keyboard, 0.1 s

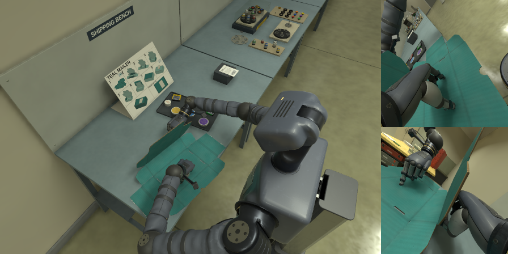R -95 1095 808, -27 88 -39, -49 -47 -73, 0, tips 18 42 104, 19 52 106, 7 44 65, -10 43 58, -22 41 52. L -28 1134 614, -12 99 9, -56 1 -83, 48, tips 13 -2 126, 15 -85 128, 6 -45 63, -10 -43 56, -22 -41 51. Base. Camera 1152, -1 77 63, 100 1 0

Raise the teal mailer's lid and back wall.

R> d2 r2 s2 e1 thumb 0 -5 3 index 0 4 3 middle 0 1 -2 little 0 1 -2 L> x15
